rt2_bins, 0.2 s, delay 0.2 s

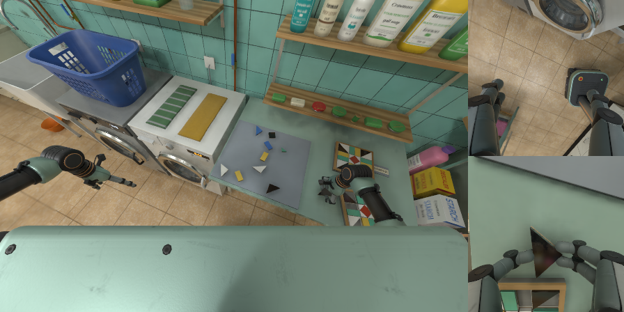R 351 -453 31, 0 0 -100, 100 -9 0, 28, tips 0 -24 129, 12 21 130, -12 21 130. L 346 511 157, 0 0 -100, 0 -100 0, 126, tips 0 75 145, 12 -74 147, -12 -74 147. Base. Camera 119 1 801, 50 0 -87, 0 -100 0

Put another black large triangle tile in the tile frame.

0 113 117 128 128 128 70 227 128 128 128 128 128 128 128 128 128 128 128 128 128 128 128 0 128 128 128 128 128 128 128 128 128 128 128 128
